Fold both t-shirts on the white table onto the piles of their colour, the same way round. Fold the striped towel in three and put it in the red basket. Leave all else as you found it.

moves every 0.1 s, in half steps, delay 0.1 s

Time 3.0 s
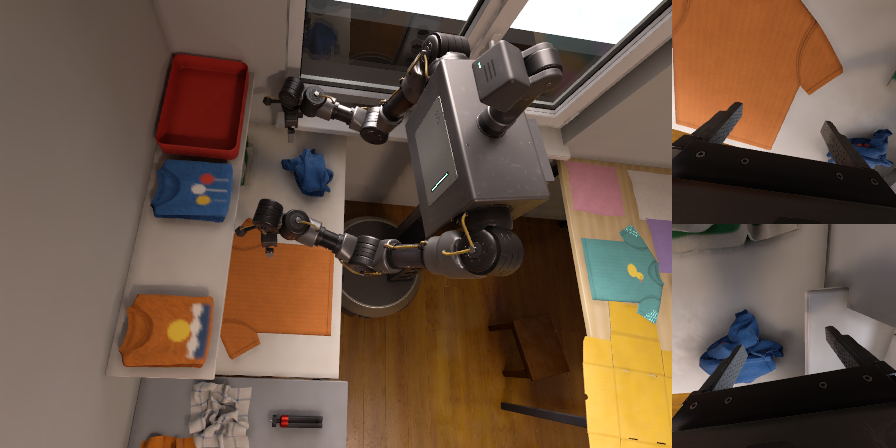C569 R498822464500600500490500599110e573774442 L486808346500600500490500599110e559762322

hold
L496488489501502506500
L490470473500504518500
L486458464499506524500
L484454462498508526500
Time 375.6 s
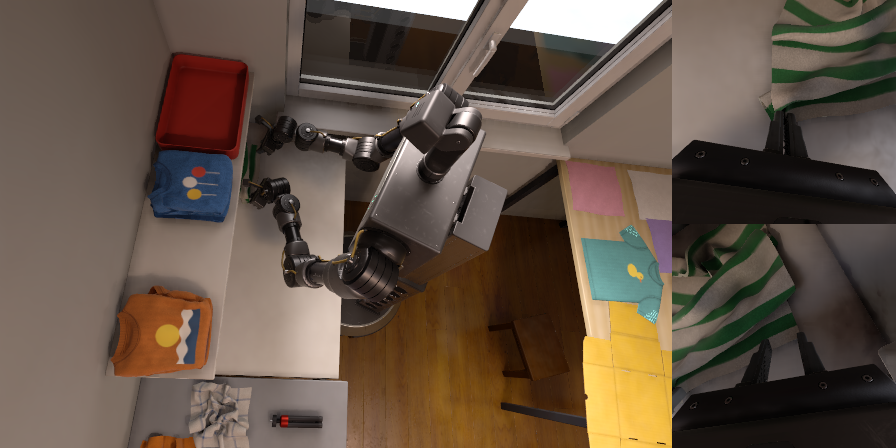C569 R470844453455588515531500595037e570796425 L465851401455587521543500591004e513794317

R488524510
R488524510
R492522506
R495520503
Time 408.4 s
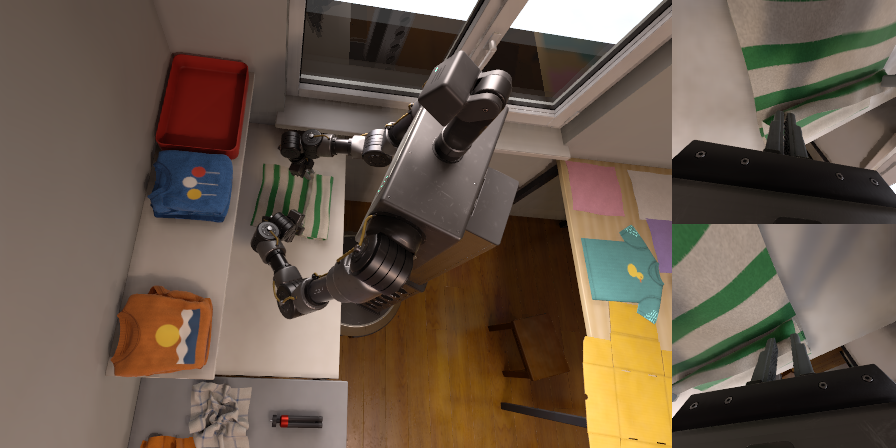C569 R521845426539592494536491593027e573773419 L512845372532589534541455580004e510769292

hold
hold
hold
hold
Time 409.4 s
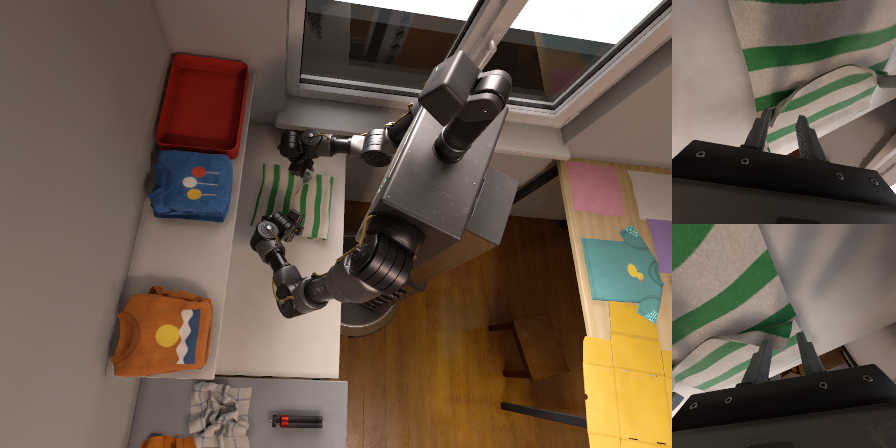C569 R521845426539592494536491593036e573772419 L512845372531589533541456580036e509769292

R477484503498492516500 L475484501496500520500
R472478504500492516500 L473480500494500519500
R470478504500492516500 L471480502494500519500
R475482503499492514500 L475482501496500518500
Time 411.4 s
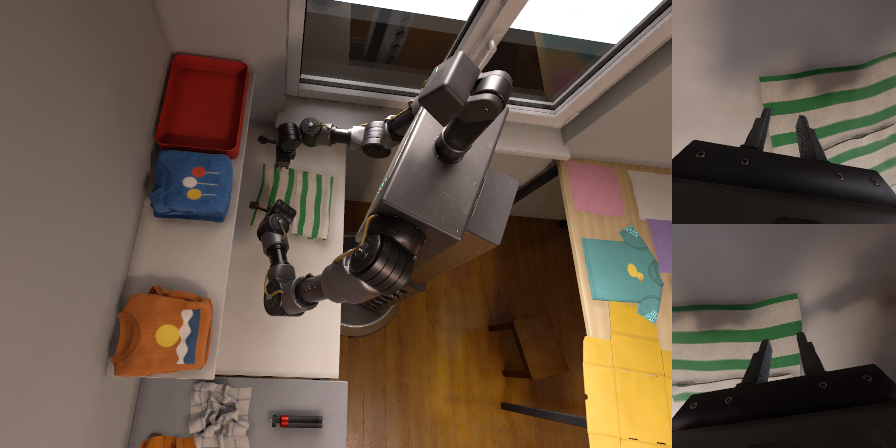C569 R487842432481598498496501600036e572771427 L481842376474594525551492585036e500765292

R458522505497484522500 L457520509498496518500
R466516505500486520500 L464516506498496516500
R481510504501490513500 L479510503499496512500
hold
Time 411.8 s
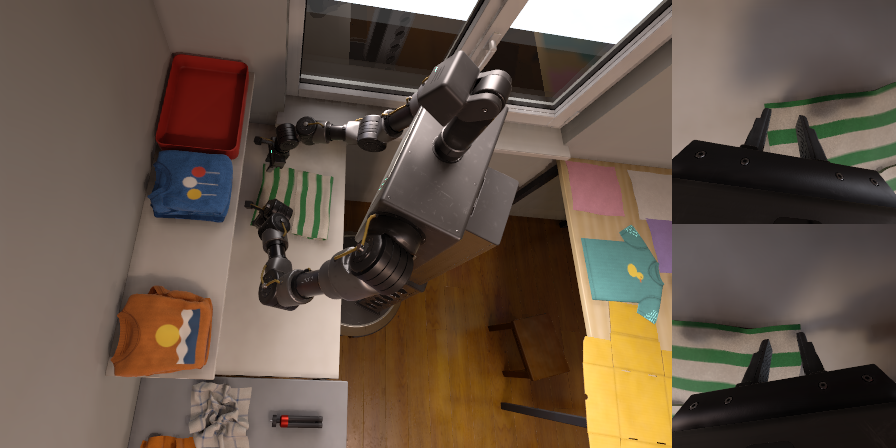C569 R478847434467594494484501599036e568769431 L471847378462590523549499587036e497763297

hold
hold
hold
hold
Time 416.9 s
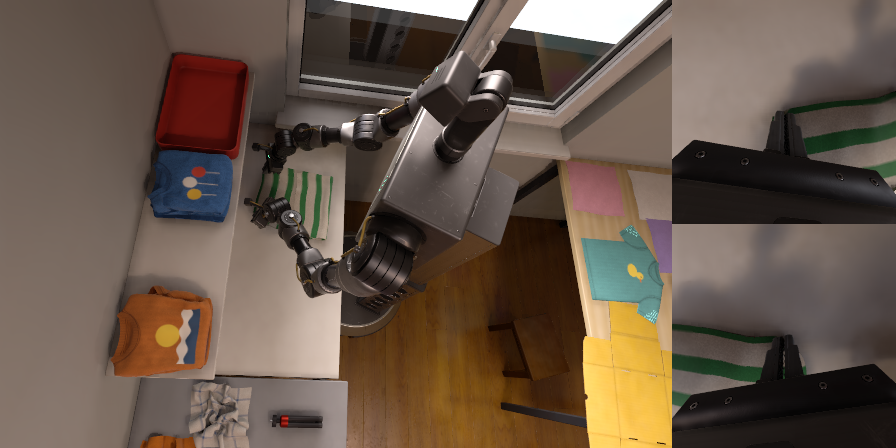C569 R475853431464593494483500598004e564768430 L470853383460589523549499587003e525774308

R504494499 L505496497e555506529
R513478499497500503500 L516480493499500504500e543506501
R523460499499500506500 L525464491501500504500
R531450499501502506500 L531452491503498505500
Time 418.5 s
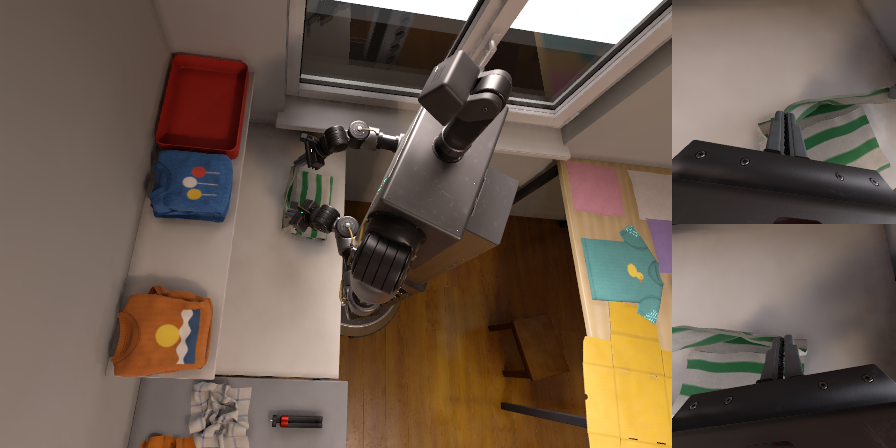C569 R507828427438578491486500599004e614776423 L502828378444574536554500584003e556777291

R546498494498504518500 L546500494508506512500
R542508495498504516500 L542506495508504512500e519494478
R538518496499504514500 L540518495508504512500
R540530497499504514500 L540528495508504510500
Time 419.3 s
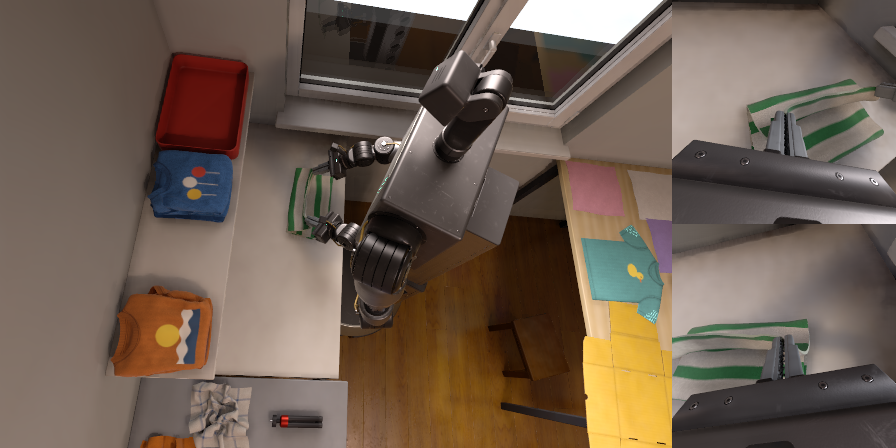C569 R525837425421562493492500600004e636771416 L519837375435559548559500581003e566774284

R516520500499502512500 L517520498505504507500
R508508500 L508510500
hold
L500500500500500500500
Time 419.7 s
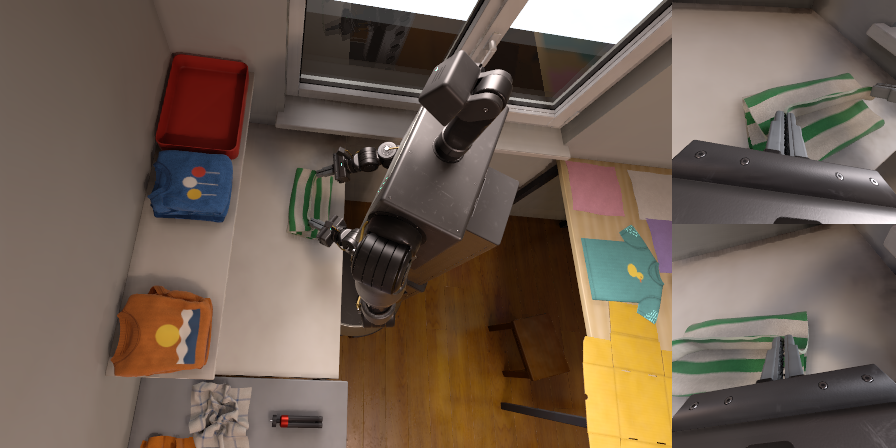C569 R528840425417556494493500600004e638770414 L522840375433554551561500579003e567774285

hold
hold
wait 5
R506506499499502504500 L507506497503500505500
R513514499498502508500 L515512497505498507500
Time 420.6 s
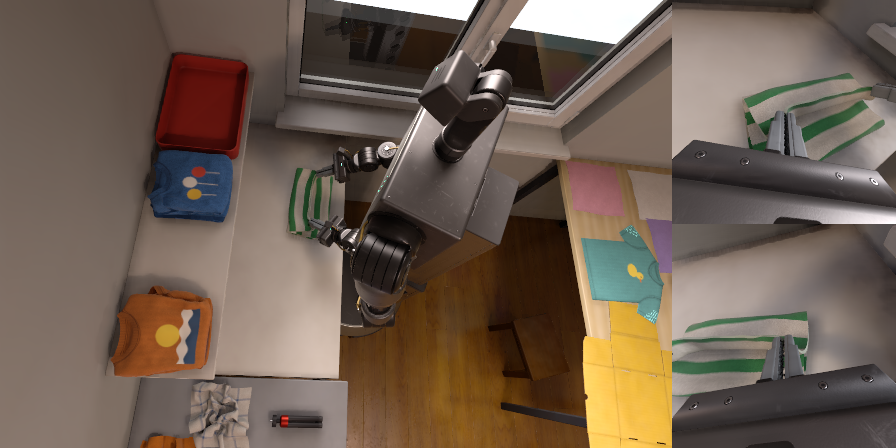C569 R528840425417556494493500600004e638770414 L522840375433554551561500580003e568774285

R519518498500502510500 L522516495506498508500
R521518499500502510500 L524518495506498508500
R519514498500502508500 L522516495505498507500
R513510499500502508500 L515512495505498507500
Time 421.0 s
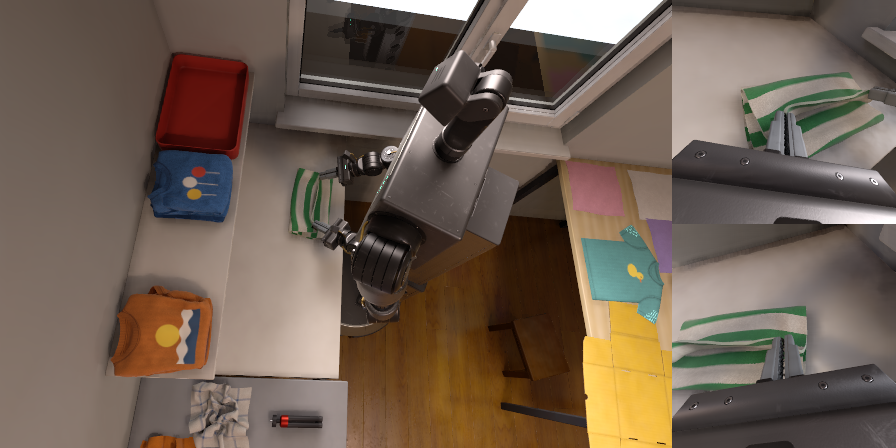C569 R531844424413550495494500600004e639770414 L527844374429547552559500580003e571774288

R506506499 L509506498
R502502500500500502500
R500500500
hold
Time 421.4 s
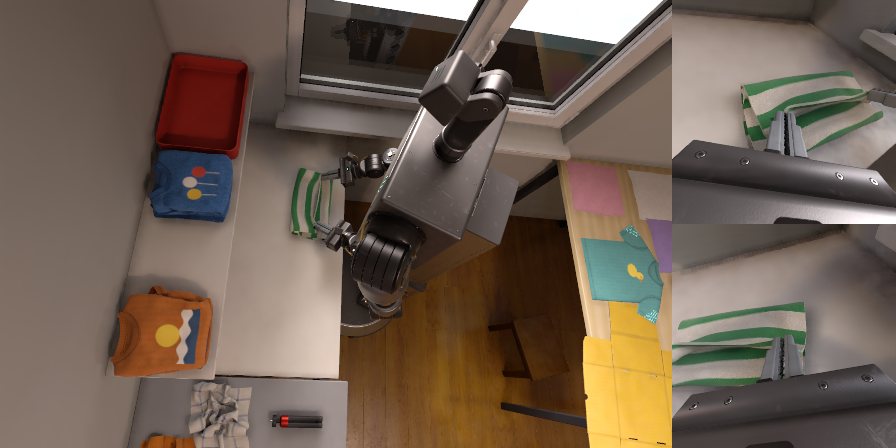C569 R533845424412547496495500600004e639770413 L528845374428545553559500581003e573773291

R500500500500500500528 L500500498500500500529
hold
hold
hold
hold
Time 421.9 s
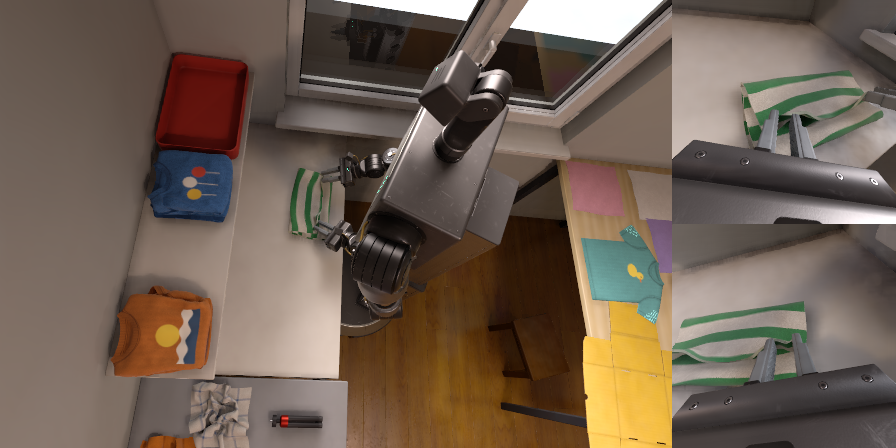C569 R533845424412547496495500600031e639770414 L529845373428545553559500581024e573773291

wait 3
R502498498 L502500500
L504500501
R504498499 L506498499498502500500
R514492501503498495500 L513492495494504499500
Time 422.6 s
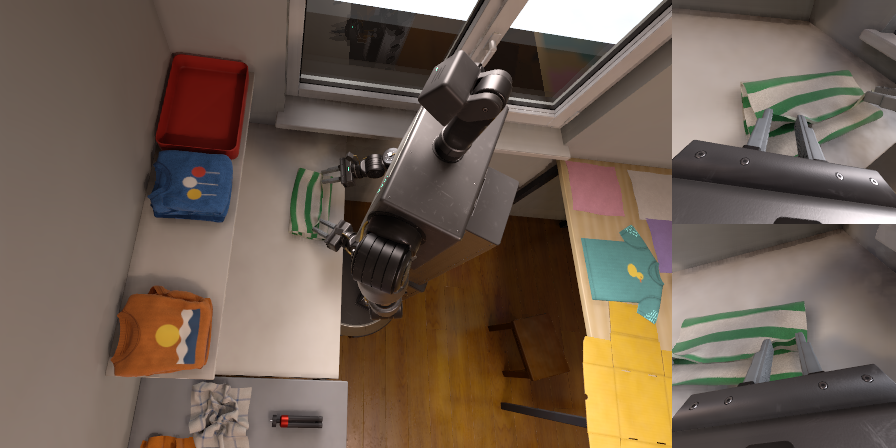C569 R533845424412547496495500600032e640770413 L529845374428545553559500581032e573773291

R524484501506496491500 L521484490491506496500
R529478500508494490500 L523478487487506495500
R525474499511494488500 L522474486487508495500
R515476499513490487500 L512474494487510495500
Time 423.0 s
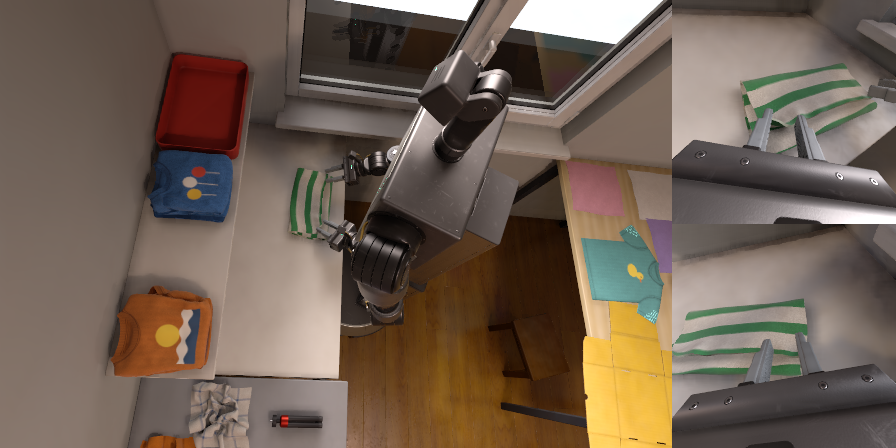C569 R537842425415552495492496600032e645767414 L533842372431550552562504578032e574772285

R500478498516484485500 L502478500485514493500e476502468
R492478498517482481500 L495480505484516490500
R488480499516482483500 L489480504484516490500
R492488498510488490500 L493486503491510494500
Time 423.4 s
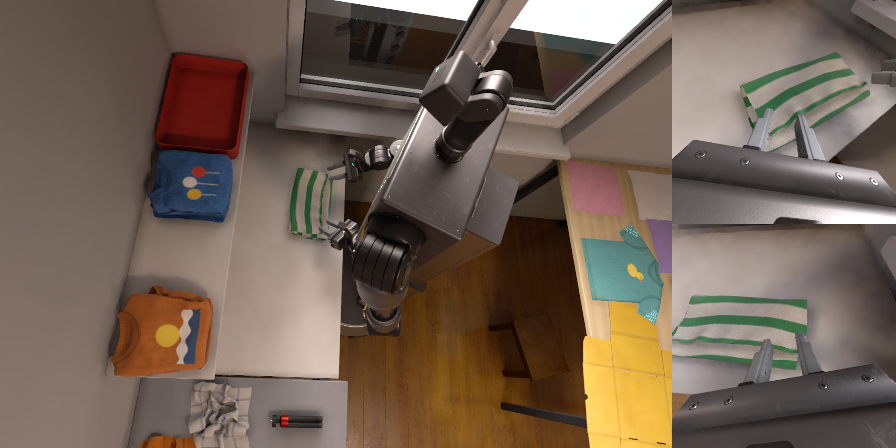C569 R539836424422562493481487597032e648765417 L534837371439560552570509571032e571772278

hold
hold
hold
R492494500506492491512 L491494504493508496512
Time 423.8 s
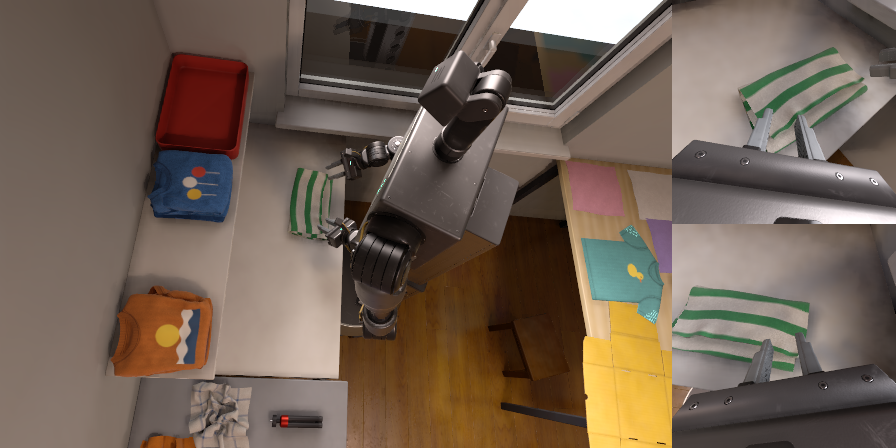C569 R538835424425566492475483595032e648766419 L533835372443563552573510568032e568772276

R482488498514484485500 L484488507487514493500
R476484497518482482500 L478484507486516491500
R477482495518482482500 L478482507484518490500
R477480495517482481500 L480480508484518490500
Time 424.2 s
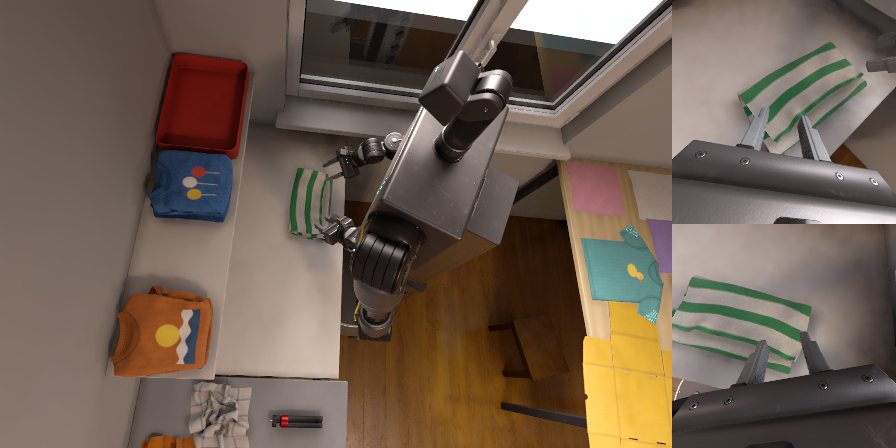C569 R535833423432573492465478591044e645767422 L530833373450570552579511561044e564773275

R477480495517480481500 L480480508484516490500
R476482497517480481500e456516515 L478482507484516490500
R476486497517480481500e452516512 L477486509484518490500
R477490495518482482500 L477490509484518490500
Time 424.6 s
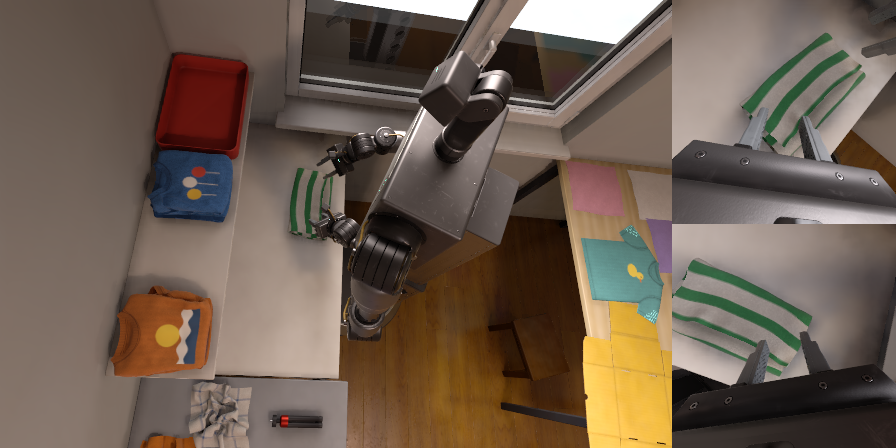C569 R530829423444583493449473582044e636770426 L526829374462579548587512549044e556774276

R475494494516480483500 L477494509484518490500
R475500492510478484500 L477500509486516491500
R477508493506476483500 L479506512490516492500
R477514493504474482500 L477514513490516492500
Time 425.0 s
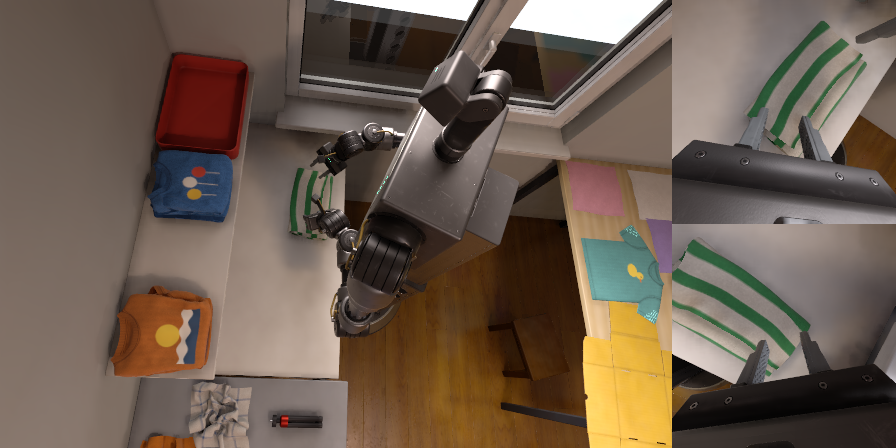C569 R525827421456590495434472570044e624774428 L521827376474586543593511536044e548775279

R475520492502472482500 L477520513490518492500
R474524488502472482500 L477524513490518492500
R474528488502474482500 L478526514490518490500
R476530488502474482500 L478528516490518492500
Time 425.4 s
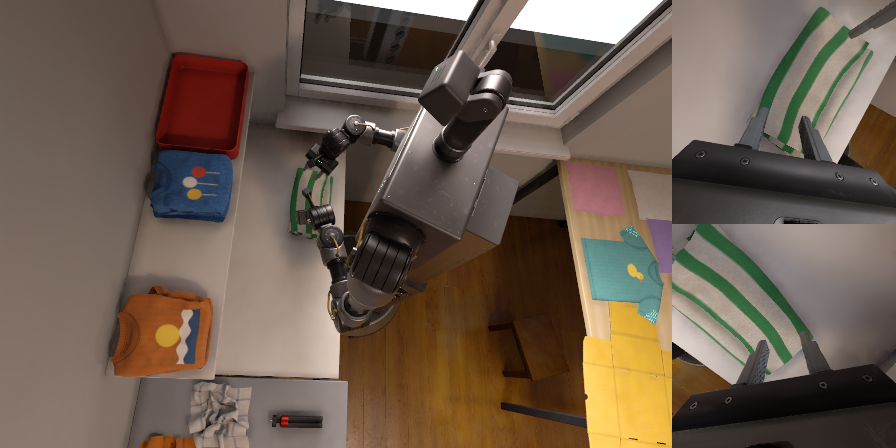C569 R519831420469595490419479554044e607776426 L516831379484591538597508523044e548776284

R477532491502474484500 L480530514490516492500
R476532490502474484500 L480530516490516492500
R477530491502474482500 L482530514490518492500
R479528491502474482500 L481528512490518492500
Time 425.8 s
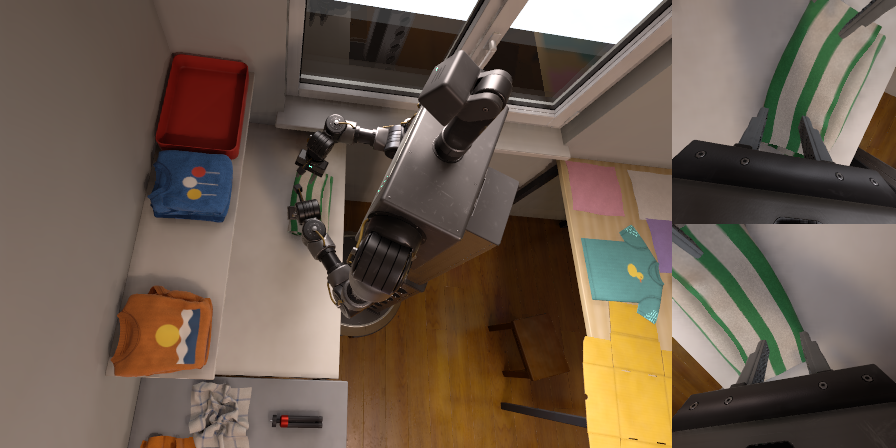C569 R514838418483598487408489537044e592776428 L511838382494594532599502510044e550777297

R483526494502474484500 L482526508490516492500
R487522495502474484500 L486522509490516492500
R489516495504474484500 L490516508491516494500
R492508498502484490500 L495508505495510497500
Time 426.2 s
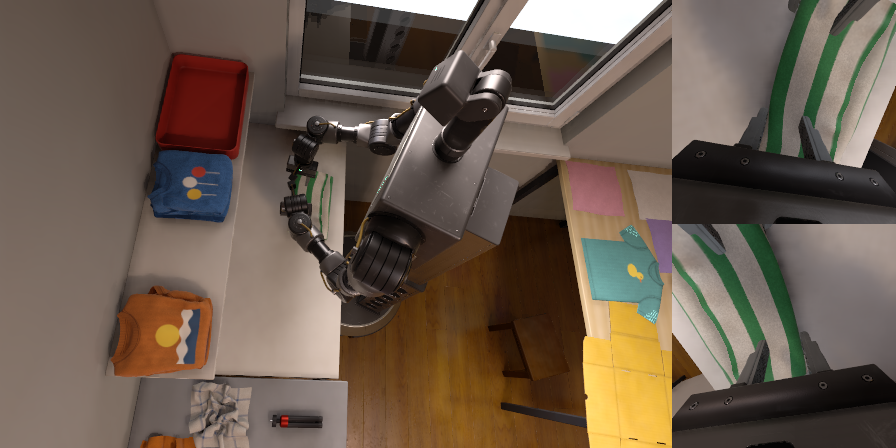C569 R510844416499599486402501518044e577772430 L508844385504597525600496498044e545777308

R498502500
hold
L500500498500500500500
hold
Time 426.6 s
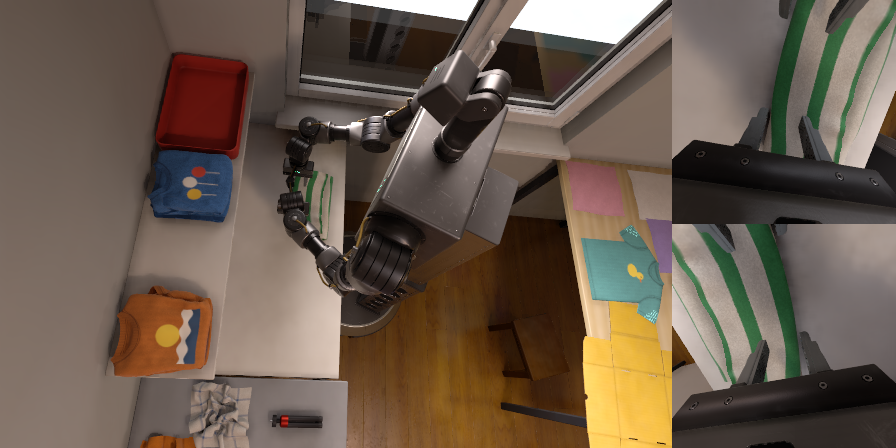C569 R509845416504599487401505511044e572771430 L507845385507597523600495493044e543776310

hold
hold
hold
R500508500 L500508500
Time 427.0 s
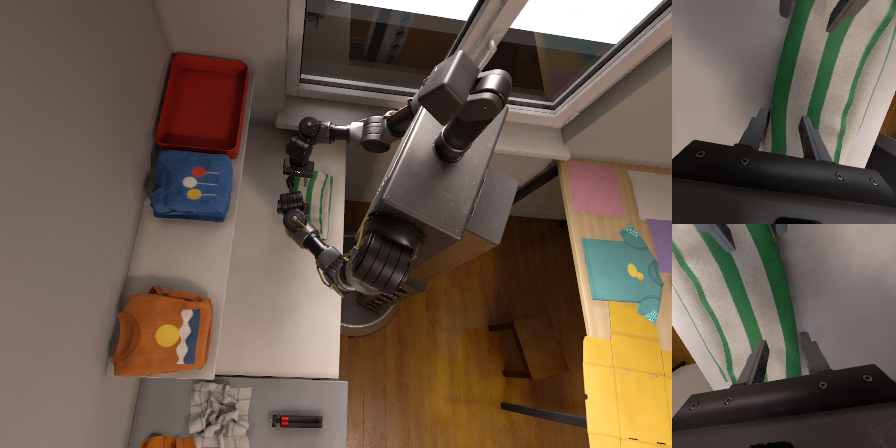C569 R509845416504599487401505511044e572771430 L507845385507597523600495493044e543776310

R500520500 L500518500
R498526502 L500526500
R498528502 L500528500
R498524500 L500524500
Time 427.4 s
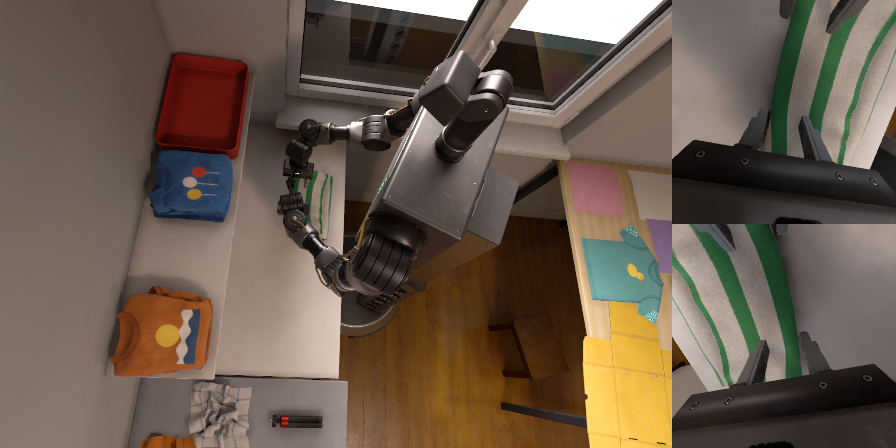C569 R509849416504599487401505511044e572770432 L507848385507597523600495493044e542776310

R498518500 L500518500
R498510500 L500510498
hold
hold
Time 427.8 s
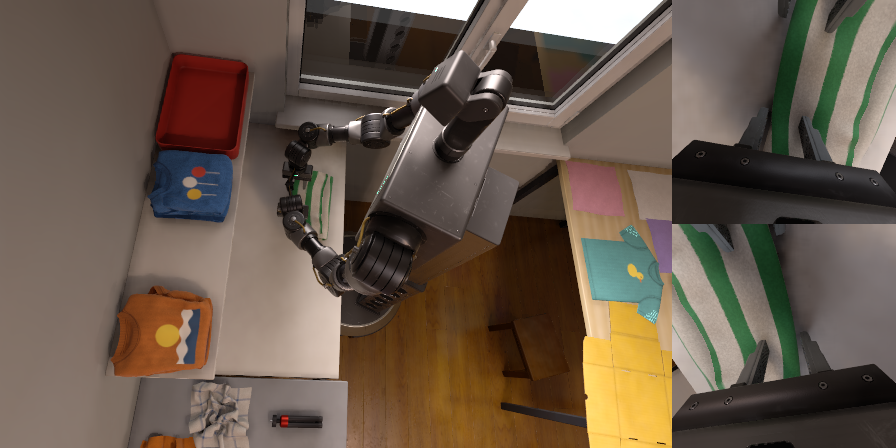C569 R509852416504599487401505511045e571770433 L507852385507597523600495493044e540776310

R500502500
R500502500500500500489 L500504500500500500489
R504502499 L504502499
R504500499 L506502499
R504502499500500500497
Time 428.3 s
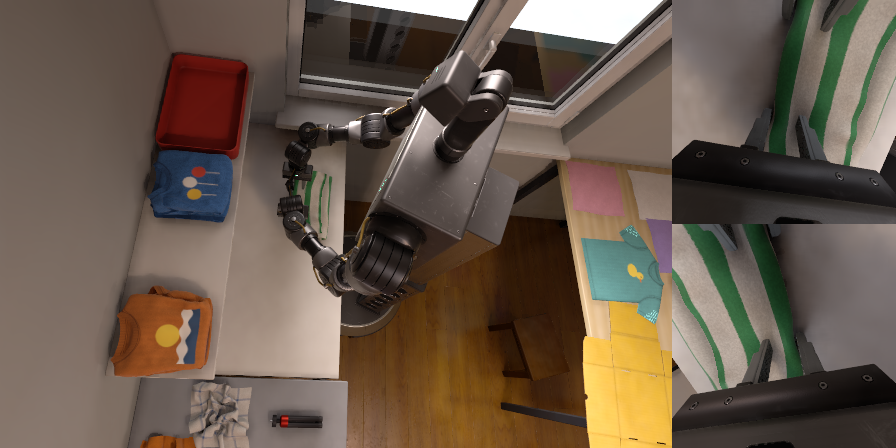C569 R509852416504599487401506511034e571770433 L507852385507597523600494493033e540776310

hold
hold
hold
hold
R506502499500500500490 L504502499498500500490
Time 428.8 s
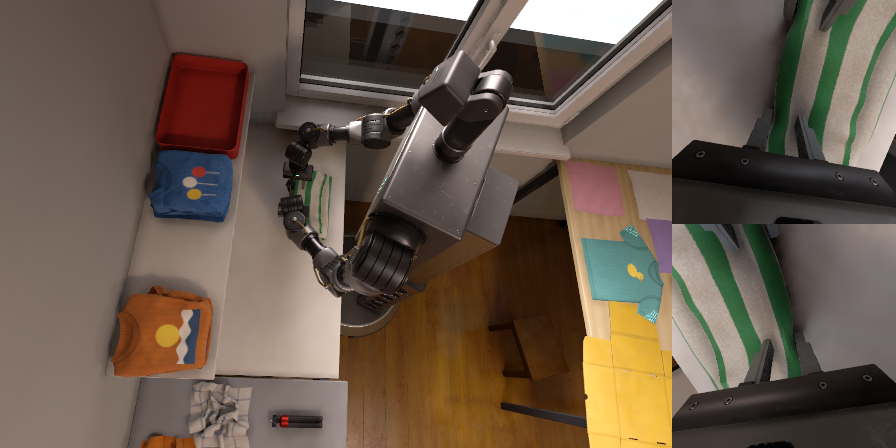C569 R509852416504599488401506511032e571770433 L507852385507597523600495493033e540776310

R508502500 L508502500
hold
L502502498
L500502498500500500497
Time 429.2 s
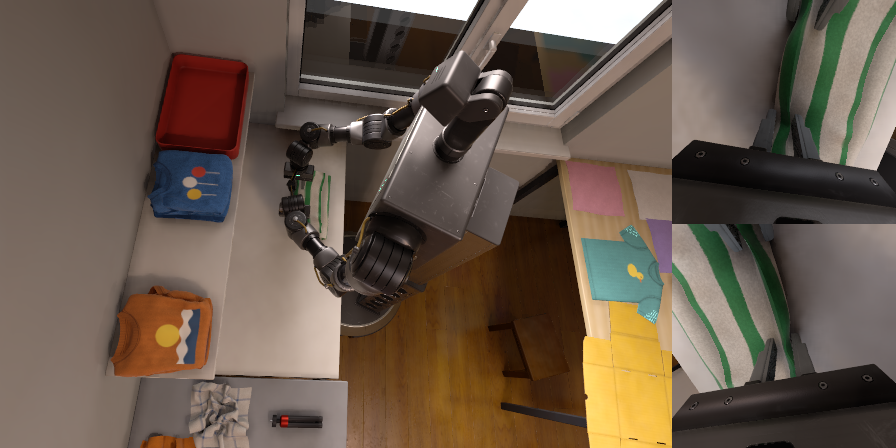C569 R510852416504599487401505511022e572770433 L508852385507597522600494493024e541776310

hold
hold
hold
R506504499500500500490 L504504499500500500490
R510504500 L506504499
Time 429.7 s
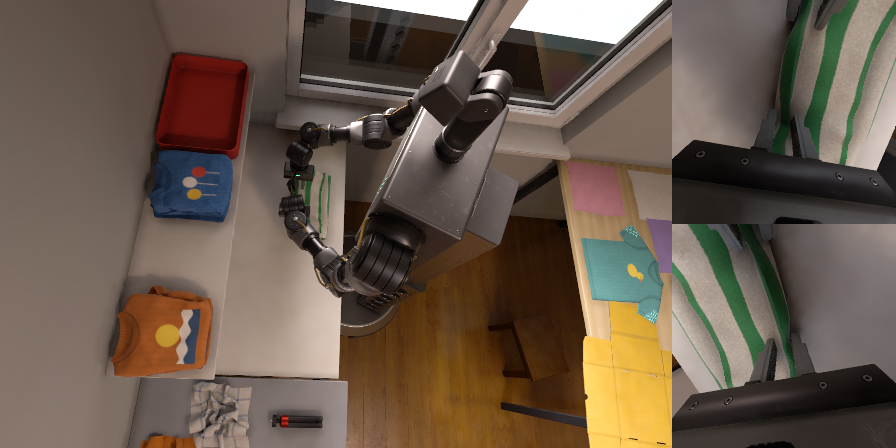C569 R510852416504599487401505511022e572770433 L508852385507597523600494493022e541776310

hold
hold
R502502500 L502504498500500500497
L502504498
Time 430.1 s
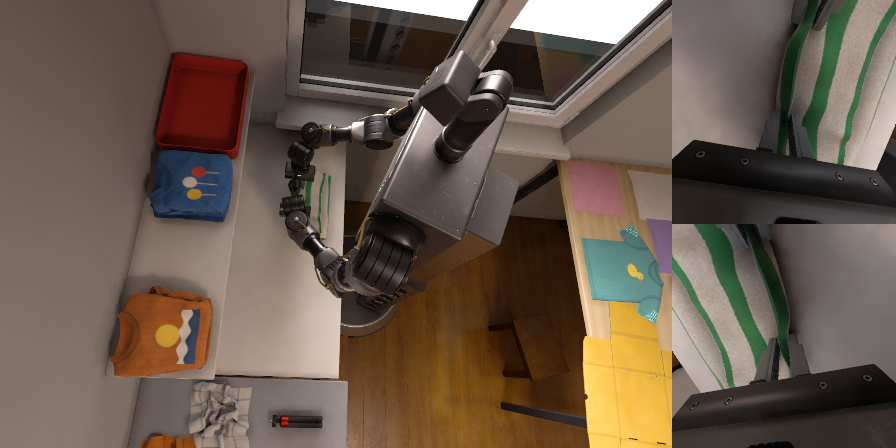C569 R511852415504599487401505511015e573771433 L509852385507597523600495493014e541776309

R502504500500500500496
hold
hold
R506502501500500498493 L507504497498500500493
R508502500500500498493 L509504498498500500493
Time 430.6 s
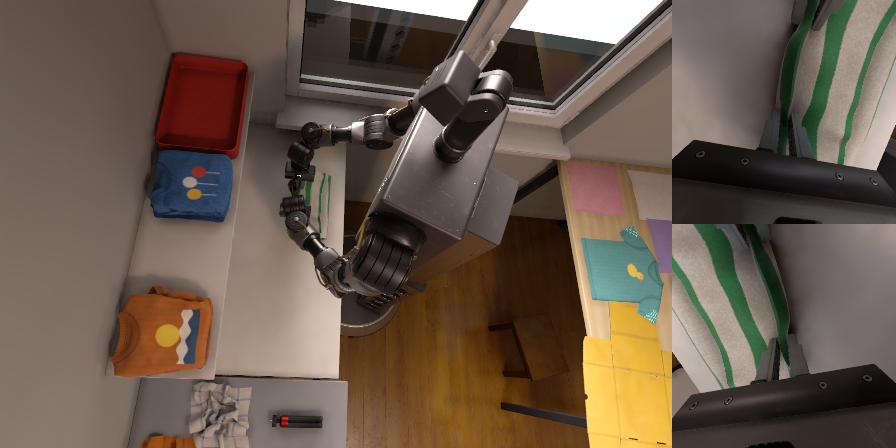C569 R511852415504599487401505511013e573771433 L509852385507597523600495493014e541776309

R506504499500500500495 L507504497
R506504501500500500495
hold
hold
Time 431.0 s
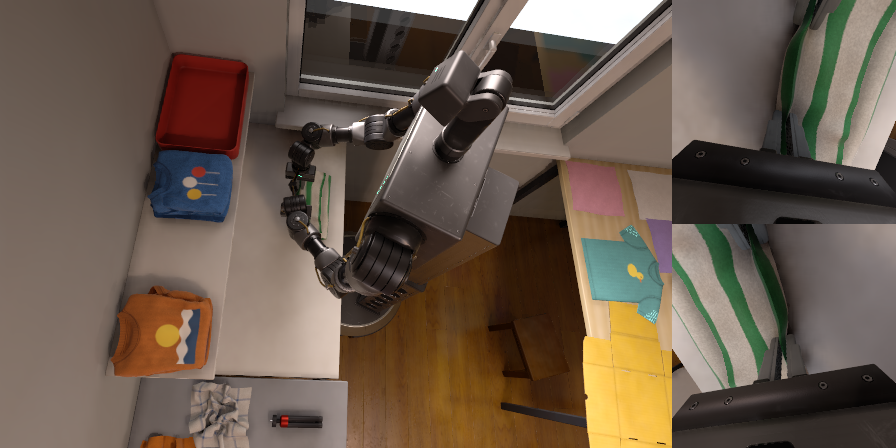C569 R512852415504599487401505510009e574771433 L510852385507597523600495493009e541776309

hold
R504496501499500506500 L502496498501502504500
R504488501497498514500 L504488499504502511500
R506482501496498516500 L507482497505504513500
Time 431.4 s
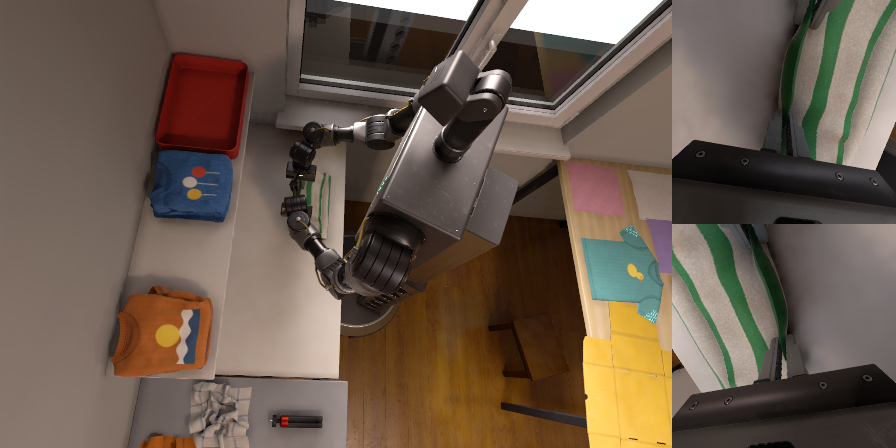C569 R512851415501599487401502510008e575771433 L510851385505597523600497492008e542776308

R506476499496498518500 L509476498505504513500
R506472499496498518500 L506472499505504513500
R508468500496496518500 L504470499505504513500
R506468499494496517500 L502470500503504513500
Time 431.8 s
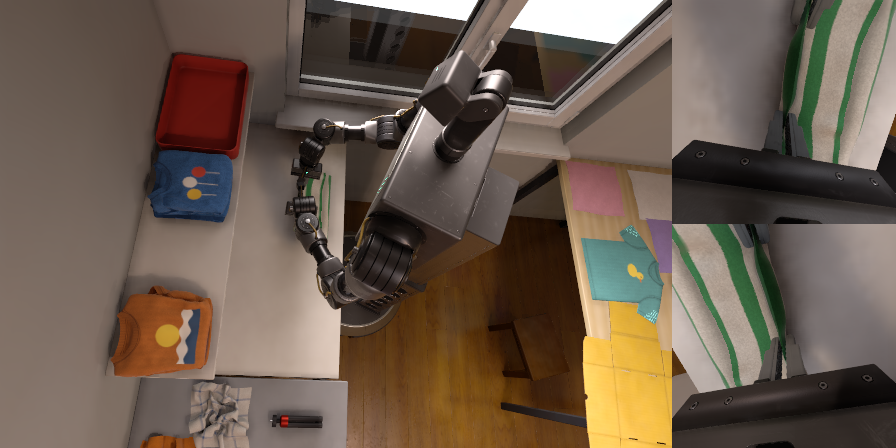C569 R513846415489598484401490509008e585773435 L511846385495596527599508489006e541777301

R506468501494498517500 L500470500505504513500
R504468501497500522500e554506504 L498466502511508517500
R504466501498502526500 L498464502516512520500
R504462499498504528500 L496462501518514522500
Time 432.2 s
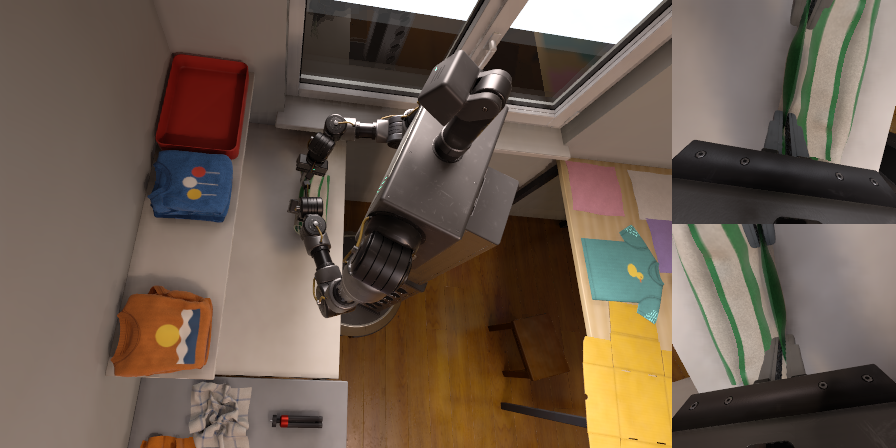C569 R514839415475595481403476508008e595774437 L511839385486593533597520486006e537777293

R504458499497504530500 L495460503519516523500
R504458501497504530500 L495460503520516521500
R503456503497504530500 L496458501520516521500
R503454503497504530500 L496454501520516521500
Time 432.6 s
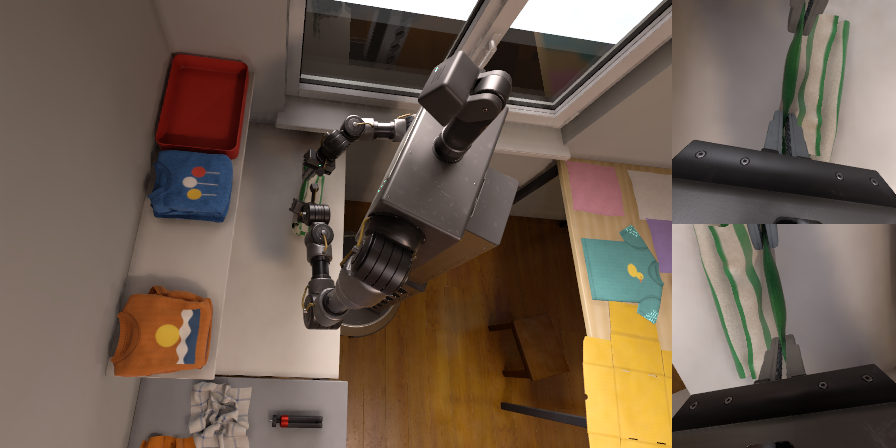C569 R515830415455587480411457511008e610774440 L510830385476585548590537479006e528774283

R504452501499504531500 L496452501518516520500
R502450502499504531500 L496450501518516522500e478488472
R499450504500504529500 L493448503519514523500e483488476
R494448507504508530500 L492448506517512524500
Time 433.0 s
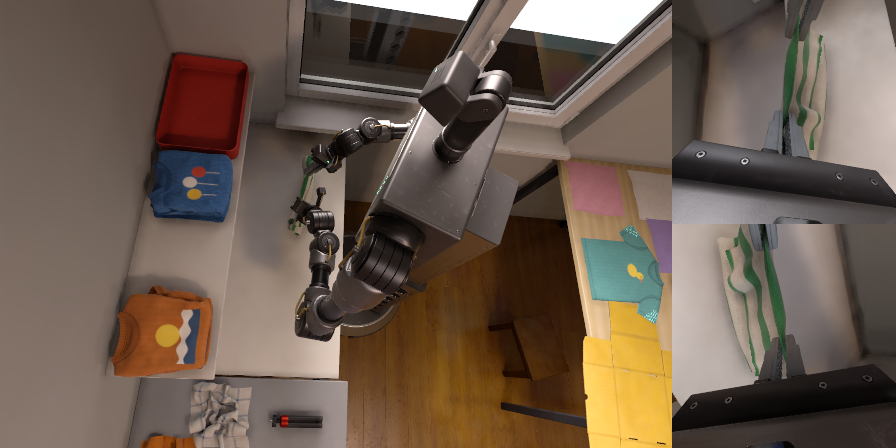C569 R516819416437575481422439514007e624772440 L509819386470573562580554475006e522772276

R492444508508510528500 L490446508514508528500
R492440510510512529500 L488442510512506529500
R493444513510512527500 L487444511510506527500
R496464509506508518500 L490464508506502518500
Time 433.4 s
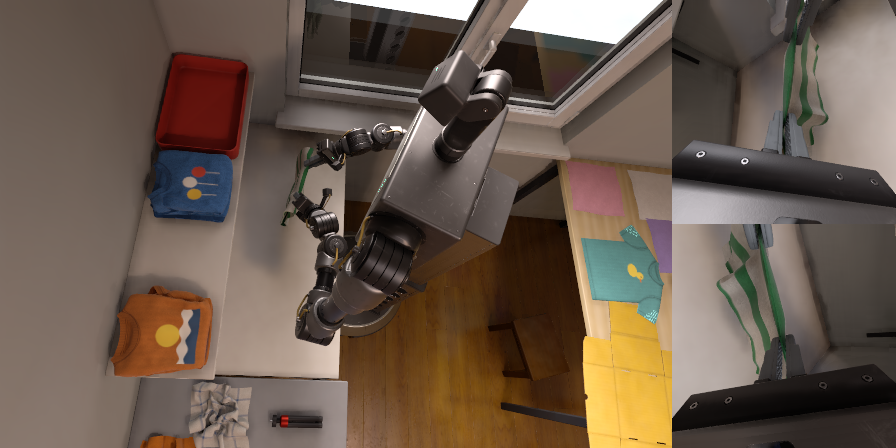C569 R514807418422562489437424515007e633770433 L507807388462559571566571476006e522771274

R497488503503504507500 L495488503503500507500
L498498502502500502490
L500500500500500500500
R500500500
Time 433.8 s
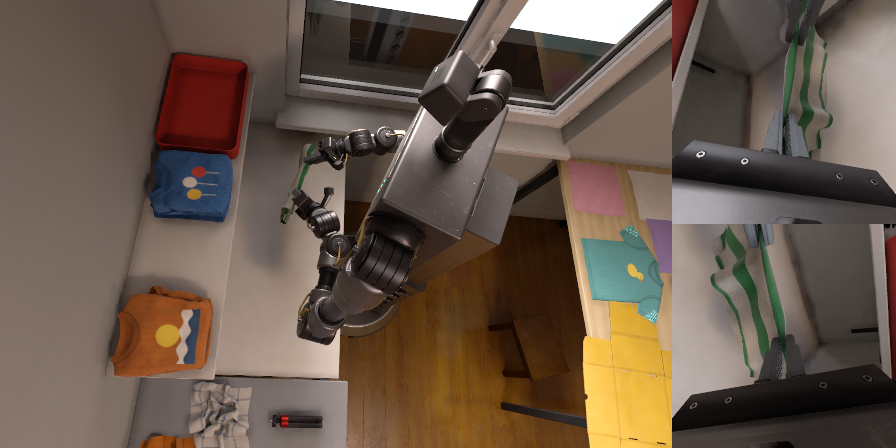C569 R514804418419558493441420515007e636770429 L506804389459555572562575478005e524771275

hold
hold
hold
hold
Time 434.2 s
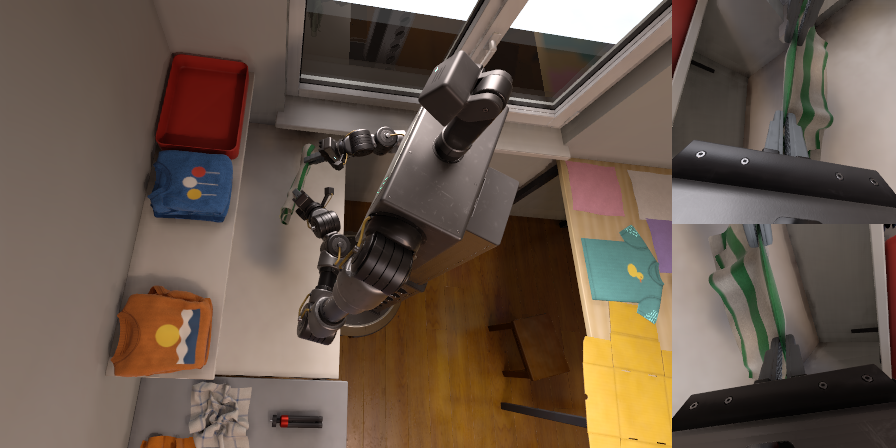C569 R514804418419558493441420515007e636770429 L506804389459556572562575477005e524771275

hold
hold
hold
hold
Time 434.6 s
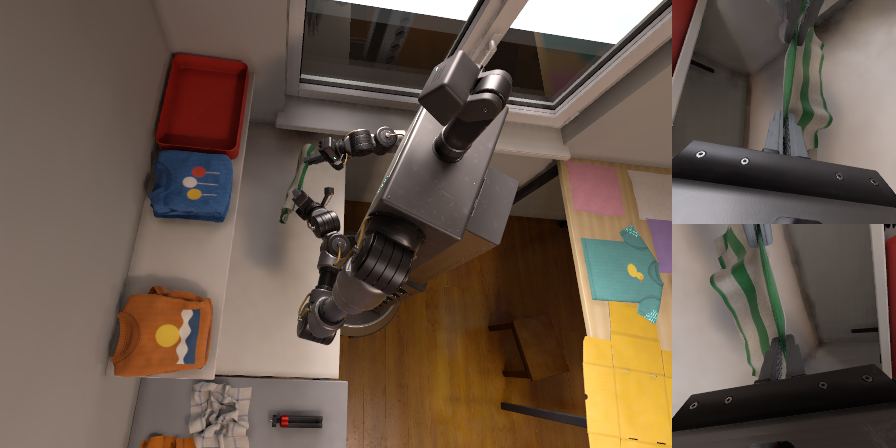C569 R514804418419558493441420515007e636770429 L506804389459556572562575477005e524771275

hold
hold
hold
hold
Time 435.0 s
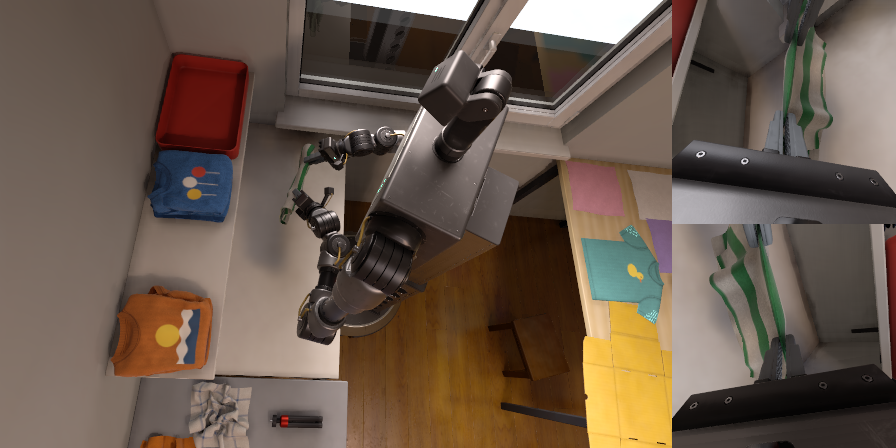C569 R514804418419558493441420515007e636770429 L506804389459556572562575477005e524771275

hold
hold
hold
hold
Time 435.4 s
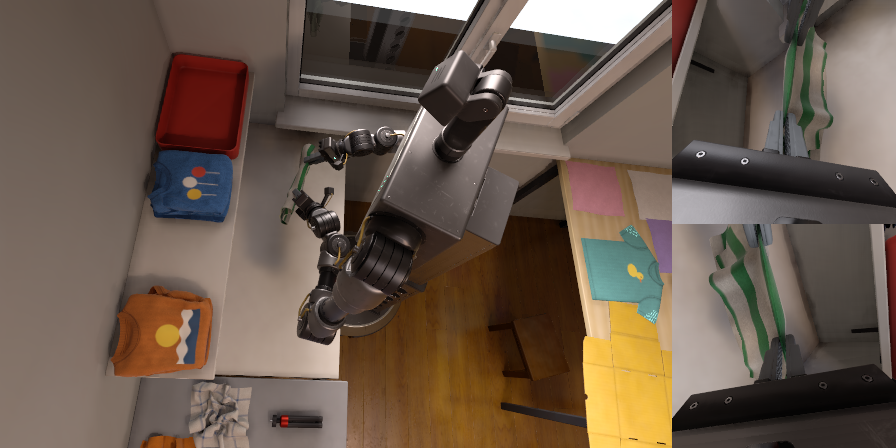C569 R514804418419558493441420515007e636770429 L506804389459556572562575477005e524771275

hold
hold
hold
hold
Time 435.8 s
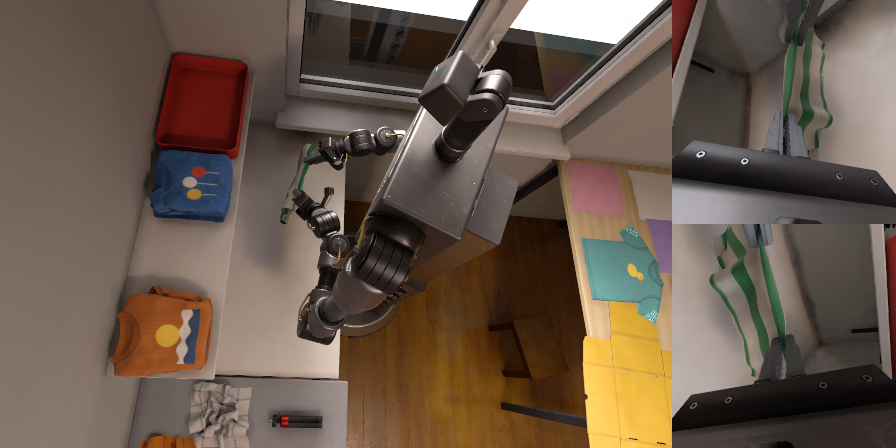C569 R514804418419558493441420515007e636770429 L506804389459556572562575477005e524771275

hold
hold
hold
hold
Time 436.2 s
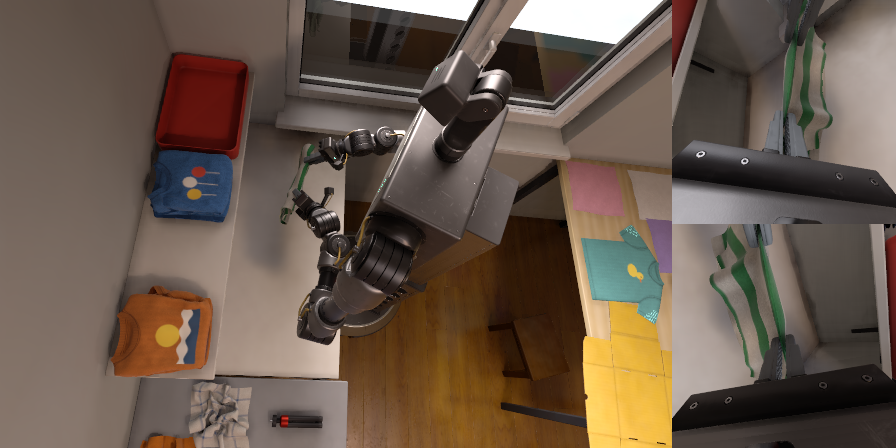C569 R514804418419558493441420515007e636770429 L506804389459556572562575477005e524771275

hold
hold
hold
hold
